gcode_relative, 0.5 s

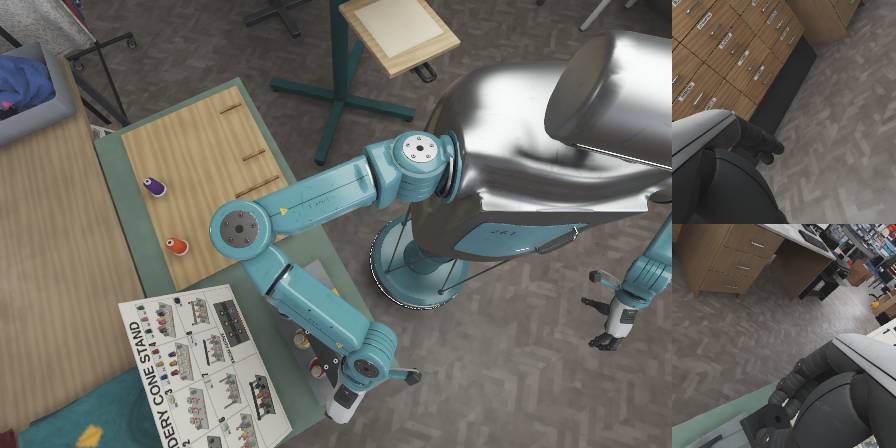R 447 -354 187, 0 1 -100, 85 -53 -1, 20, tips 16 30 124, 22 64 125, 5 64 125. L 294 325 -14, 0 0 -100, -100 0 0, 96, tips 15 12 123, 21 -106 124, 4 -106 125. Base. Camera 314 -357 928, -31 -3 -95, -2 100 -3

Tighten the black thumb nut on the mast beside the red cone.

T1 G91 G1 X-0.4 Y-0.3 Z-0.9 A-0.4 B-0.2 C-56.6 S4.8
